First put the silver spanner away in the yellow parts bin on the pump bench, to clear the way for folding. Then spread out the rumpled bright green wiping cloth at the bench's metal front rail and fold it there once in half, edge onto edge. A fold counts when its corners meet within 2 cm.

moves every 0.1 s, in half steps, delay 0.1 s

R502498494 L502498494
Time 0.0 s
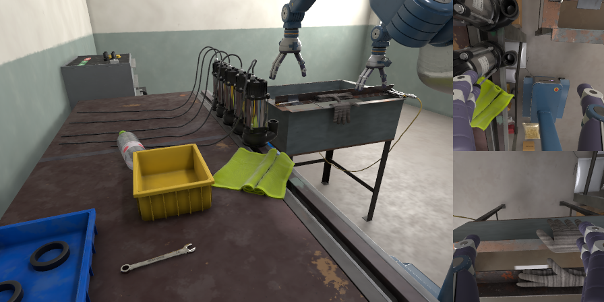C526 R674581588500600500404500471126t500425646i512574647m488574647e695475520 L566559555500600500596500529126t500575645i512426647m488426647e589463481

R500492498 L500490498
R500478496e494536518 L502478498e492534528
R502462494e494516518 L502462494e492516528
R502452492e494508518 L502452492e492506528
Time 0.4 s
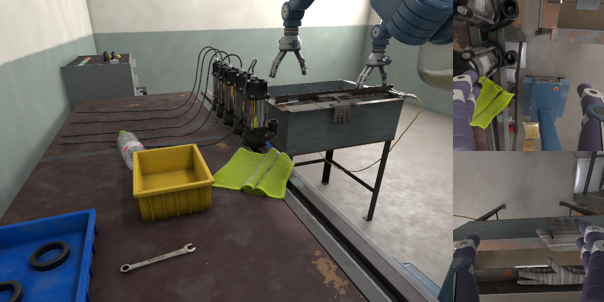C526 R673578589500600500404500471126t500425646i512574647m488574647e695473520 L566556556500600500596500529126t500575645i512426647m488426647e589461481

R504456490e494512520 L502454492e490510528
R502466492e494522520 L502466494e492520528
L502486496
R502498494
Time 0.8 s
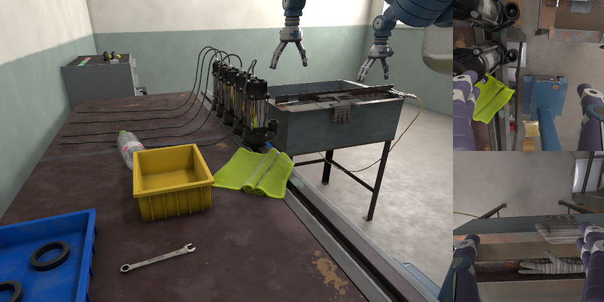C526 R674570589500600500404500471126t500425646i512574647m488574647e695464520 L566548555500600500596500529126t500575645i512426647m488426647e589452481

hold
hold
hold
hold
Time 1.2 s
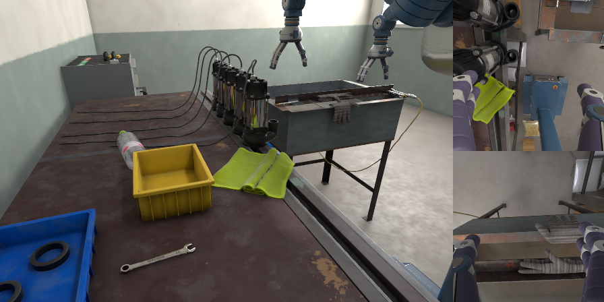C526 R673570589500600500404500471126t500425646i512574647m488574647e695464520 L566548556500600500596500529126t500575645i512426647m488426647e589452481

hold
hold
hold
hold
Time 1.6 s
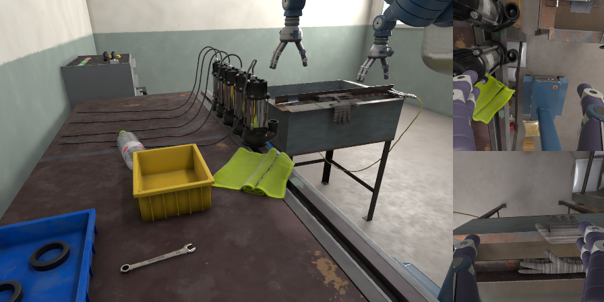C526 R674570589500600500404500471126t500425646i512574647m488574647e695464520 L566548556500600500596500529126t500575645i512426647m488426647e589452481

hold
hold
hold
hold
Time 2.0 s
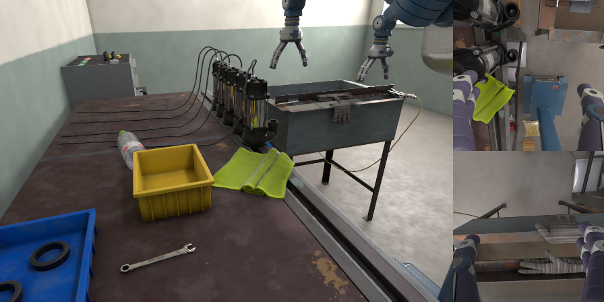C526 R674570589500600500404500471126t500425646i512574647m488574647e695464520 L566548556500600500596500529126t500575645i512426647m488426647e589452481

L506512476500496502500t500495500i500506500m500506500
L512526454500490504500t500488500i500512500m500512500
L511538428500484506500t500488500i500512500m500512500
L505546408502480506500t500490500i500511500m500511500
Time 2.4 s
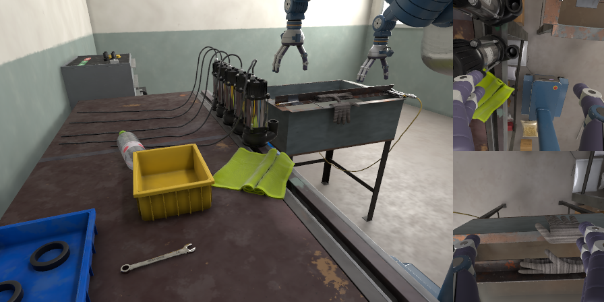C526 R673570589500600500404500471126t500425646i512574647m488574647e695464520 L567551552499600500595501533120t500570646i512432647m488432647e590450480

L493546400502478506500t500493500i500511500m500511500
L481542396500478504500t500495500i500511500m500511500
L477542392500480502500t500495500i500511500m500511500
L475540396500480500500t500494500i500511498m500511498
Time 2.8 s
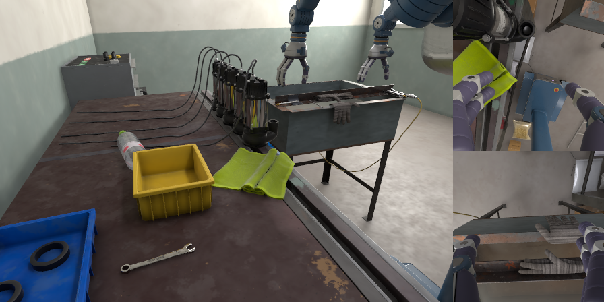C526 R674570589500600500404500471126t500425646i512574647m488574647e695464520 L566561532495600500588504547095t500558646i512446647m488446647e587443473

L465540400500476498500t500492499i500511493m500511493
L451538410500472498500t500491499i500512488m500512488
L429538425500468498500t500491498i500512486m500512486
L407538439500466500500t500491495i500511490m500511490
